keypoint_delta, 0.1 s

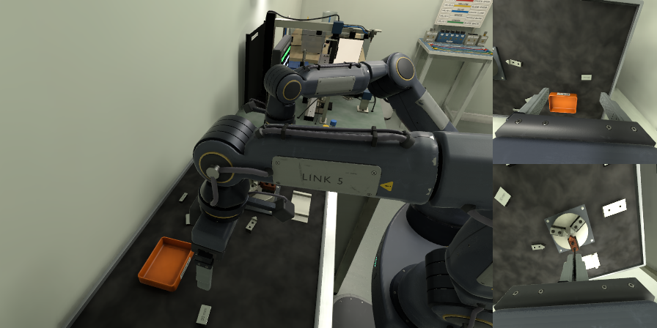R 86 443 579, 0 100 0, 50 0 86, 4. L -39 412 285, -10 99 3, -28 0 -96, 100. Base. Camera 1530, 2 60 80, 100 -3 0

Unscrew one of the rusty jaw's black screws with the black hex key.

R500500499495500512504500491 L500500500499501500500500500 B500500500
